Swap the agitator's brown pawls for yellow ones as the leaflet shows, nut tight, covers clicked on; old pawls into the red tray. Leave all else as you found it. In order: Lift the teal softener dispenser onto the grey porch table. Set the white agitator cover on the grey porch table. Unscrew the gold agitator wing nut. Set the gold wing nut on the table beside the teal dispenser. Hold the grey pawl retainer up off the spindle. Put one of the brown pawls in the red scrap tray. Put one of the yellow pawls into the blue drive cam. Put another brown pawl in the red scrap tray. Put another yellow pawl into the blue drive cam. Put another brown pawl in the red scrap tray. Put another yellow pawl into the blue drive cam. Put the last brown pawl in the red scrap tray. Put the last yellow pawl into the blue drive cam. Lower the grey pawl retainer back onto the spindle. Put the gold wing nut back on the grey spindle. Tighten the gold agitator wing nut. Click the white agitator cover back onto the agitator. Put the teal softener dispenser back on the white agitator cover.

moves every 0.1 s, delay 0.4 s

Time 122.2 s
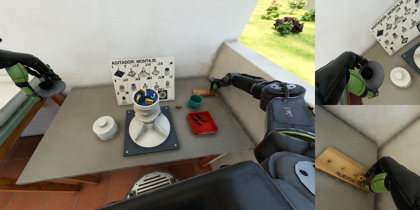C550 R606642405500600501506499600000t515541625i516564626m506544574r490540566l479539559e600564310 L411557315500600500509500400080t515497625i521401626m504403626r488406621l472405607e368535234

hold
hold
Rt500501500i500499500
Rt500499500i500499500m500500501r500499501l499500500
Rt500498500i500502500
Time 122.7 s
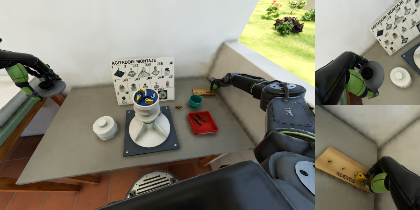C550 R605642405500600501506499600000t515542624i516560625m506544571r490540563l479539557e600564310 L411557315500600500509500400080t515497625i521401626m504403626r488406621l472405607e368535234

Rt500496500i500505500
Rt500489500i499508500l500500501
Ri499505500m500500501r500500501l501500502
Ri499500500m500500502r500500502
Ri500498500
